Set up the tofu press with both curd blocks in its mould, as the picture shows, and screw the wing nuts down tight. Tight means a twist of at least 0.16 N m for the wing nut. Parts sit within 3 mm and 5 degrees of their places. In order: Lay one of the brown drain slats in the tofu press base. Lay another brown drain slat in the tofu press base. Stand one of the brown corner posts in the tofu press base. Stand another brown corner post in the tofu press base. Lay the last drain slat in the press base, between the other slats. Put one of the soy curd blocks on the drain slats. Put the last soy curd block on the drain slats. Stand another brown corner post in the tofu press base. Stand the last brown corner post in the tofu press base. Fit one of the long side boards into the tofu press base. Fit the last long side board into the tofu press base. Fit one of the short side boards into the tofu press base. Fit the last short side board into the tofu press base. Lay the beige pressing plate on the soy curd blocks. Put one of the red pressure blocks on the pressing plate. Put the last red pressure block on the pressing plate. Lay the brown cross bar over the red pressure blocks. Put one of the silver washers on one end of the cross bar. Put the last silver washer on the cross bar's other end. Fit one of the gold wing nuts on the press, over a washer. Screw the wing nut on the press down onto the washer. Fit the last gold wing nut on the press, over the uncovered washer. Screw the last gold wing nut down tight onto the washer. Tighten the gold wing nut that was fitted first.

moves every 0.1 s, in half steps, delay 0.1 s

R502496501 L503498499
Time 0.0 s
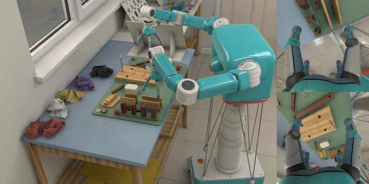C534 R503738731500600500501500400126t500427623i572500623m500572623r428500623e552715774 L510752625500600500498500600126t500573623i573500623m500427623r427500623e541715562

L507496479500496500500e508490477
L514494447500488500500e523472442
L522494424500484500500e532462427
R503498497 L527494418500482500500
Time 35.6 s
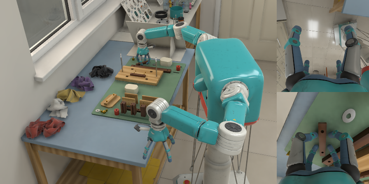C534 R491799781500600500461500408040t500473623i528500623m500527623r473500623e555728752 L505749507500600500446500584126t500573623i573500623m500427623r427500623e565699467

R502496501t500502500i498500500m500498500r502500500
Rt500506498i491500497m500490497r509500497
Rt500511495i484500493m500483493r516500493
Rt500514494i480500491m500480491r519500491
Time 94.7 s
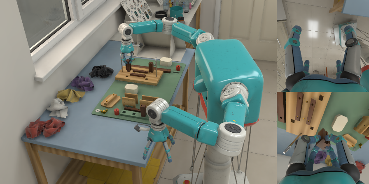C534 R468758715500600500433500425016t500484623i514500623m500514622r483500623e535713742 L505749507500600500446500584126t500573623i573500623m500427623r427500623e565701467

Rt499515491i485494492m497494497r521494487
Rt499515491i485494492m497494497r521494487
R504496517500492500500i485494492m496494497r521494487
R504496550500478500500t499515492i486493492m496494498r521494488
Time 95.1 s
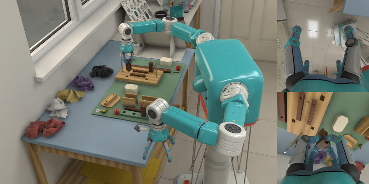C534 R468758716500600500435500424016t500484623i514500622m500514622r483500622e536713742 L505749507500600500446500584126t500573623i573500623m500427623r427500623e565701467

R508498571500468500500t499515492i486493492m496494498r521494488
R511500575499464502500t499515492i486493492m496494498r521494488
R510500572499468502500t499515492i486493493m496494498r521494488e526488516
R508500571500474500500t499515492i486493493m496494498r521494488
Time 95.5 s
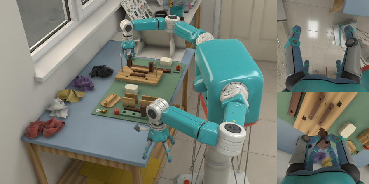C534 R470758732499600499456499410016t500485623i514500622m500514622r483500622e541711746 L505749507500600500446500584126t500573623i573500623m500427623r427500623e565700467

R508502571502482501500t499515491i486493492m496494497r521494488
R509504574502492501500t499515491i486493492m496494497r521494488
R507508569t499515491i486493492m496494497r521494488
R505518554t499515492i486493493m496494498r521494488
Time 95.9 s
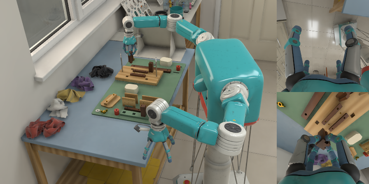C534 R471760748499600500463500407016t500485622i514500622m500514622r483500622e544711747 L505749507500600500446500584126t500573623i573500623m500427623r427500623e565700466

R503526534t499515492i486493493m496494498r521494488
R501528513t499515492i486493493m496494498r521494488
R499526502t499515491i486493492m496494497r521494488
R502524501t499515491i486493492m495494497r521494488
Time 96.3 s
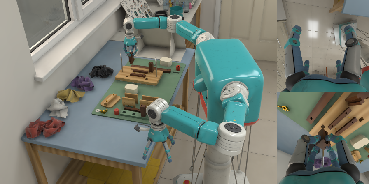C534 R471767752499600500463500407016t500485622i514500622m500514622r483500622e544714748 L505749507500600500446500584126t500573623i573500623m500427623r427500623e565700467

R502520501t499515491i486493492m495494497r521494488
R503516499t499515492i486493493m495495498r521494488
R503512499t499515492i486493493m495495498r521494488
R501508498t499515492i486493493m495495498r521494488
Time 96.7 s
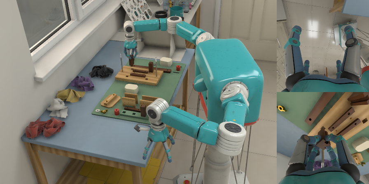C534 R472771752499600500463500407016t500485622i514500622m500514622r483500622e544716748 L505749507500600500446500584126t500573623i573500623m500427623r427500623e565700467

R501504498t499515491i486493492m495494497r521494488
R504502500t499515491i487493492m495494497r521494488
R504500500t499515492i487493493m495494498r521494488
R502500501t499515492i487493493m495495498r521494488
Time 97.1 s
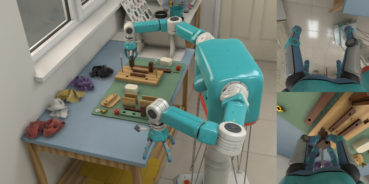C534 R472773752499600500463500407016t500485622i514500622m500514622r483500622e545716748 L505749507500600500446500584126t500573623i573500623m500427623r427500623e565700467

R502500501t499515492i487493493m495495498r521494488
R502500501t499515491i487493493m495494497r521494488
R500500500t499515491i487493493m495494497r521494488
Rt499515491i487493493m495494497r521494488
